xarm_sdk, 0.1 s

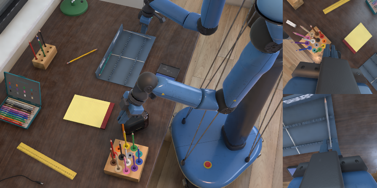R 340 -473 70, 15 -8 -98, -50 -87 0, 17. L 546 164 220, 49 9 -87, 18 -98 0, 6. Base. Camera 564 850 1357, -8 -57 -82, -98 18 -2
right.set_servo_cartesian([339.8, -472.9, 69.8, -179.8, -10.0, -30.1])
right.set_gripper_position(154)
left.set_servo_cartesian([546.3, 164.4, 220.5, 179.8, -29.9, 10.3])
left.set_gripper_position(51)
base.move(0.0, 0.0, 0.0)

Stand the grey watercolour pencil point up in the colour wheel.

right.set_servo_cartesian([344.6, -476.8, 66.1, -179.8, -10.0, -30.9])
left.set_servo_cartesian([552.8, 172.2, 219.7, 179.8, -29.9, 10.3])
left.set_gripper_position(1)
base.move(0.1, 0.1, 0.0)
